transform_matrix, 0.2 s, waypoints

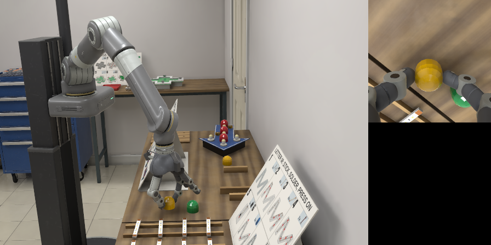R 541 -409 50, 2 3 -100, 58 82 3, 35, tips 0 -32 175, 30 114 165, 0 27 177, -30 109 170. Base. Camera 873 -1678 700, -20 94 -28, 98 20 -3
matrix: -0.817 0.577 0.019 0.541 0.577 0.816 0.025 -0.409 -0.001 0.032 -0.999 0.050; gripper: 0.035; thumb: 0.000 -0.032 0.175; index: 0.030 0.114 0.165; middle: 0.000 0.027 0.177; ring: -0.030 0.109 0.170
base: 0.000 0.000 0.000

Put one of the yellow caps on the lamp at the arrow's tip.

matrix: -0.825 0.564 0.014 0.544 0.565 0.825 0.029 -0.404 0.004 0.032 -0.999 0.095; gripper: 0.021; thumb: 0.000 -0.012 0.170; index: 0.030 0.106 0.170; middle: 0.000 -0.001 0.167
base: 0.001 0.000 0.000
